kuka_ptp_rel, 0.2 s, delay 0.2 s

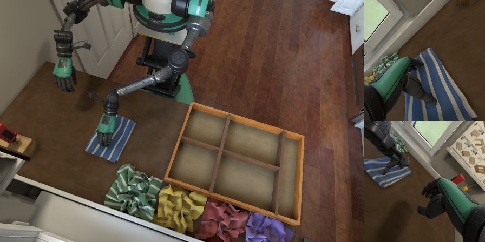R joints 30 55 -13 118 50 -66 18, 550 -264 883, 16 5 -99, 95 25 17, 34, tips 15 22 124, 21 71 125, 4 71 125, -12 72 122, -28 74 109. L joints 82 -1 -88 48 41 -56 61, 673 -62 746, 1 0 -100, -100 4 -1, 96, tips 16 12 123, 21 -106 124, 3 -108 125, -12 -107 122, -27 -101 104. Torso joints 191. Base. Camera 1028 360 1764, -47 -8 -88, -30 95 7

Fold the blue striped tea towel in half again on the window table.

R: GRIP(34.1)
L: PTP_REL {A1 -0.42, A2 4.23, A3 -0.17, A4 6.83, A5 0.87, A6 0.85, A7 -3.46}
L: SET_middle({middle_x 0.7, middle_y 1.1, middle_z 0.3})
